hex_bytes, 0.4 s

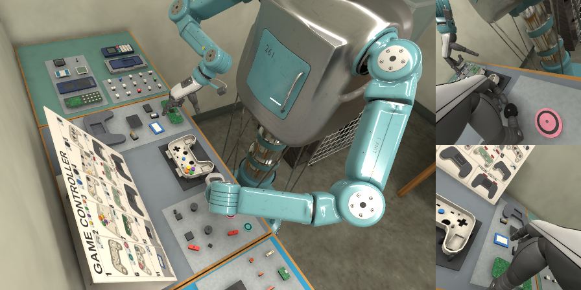R -22 687 718, 0 100 -1, -97 0 -23, 72, tips 15 -12 123, 15 105 124, 6 44 74. L 101 752 429, 0 100 0, 15 0 -99, 17, tips 17 -24 106, 17 -70 108, 6 -43 74. Base. Camera 756, 12 76 64, 99 -15 0

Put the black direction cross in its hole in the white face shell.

800800800800800800400800800800800800800800800800800800800800800800E5B7FF7C5801800841801800800800800800800
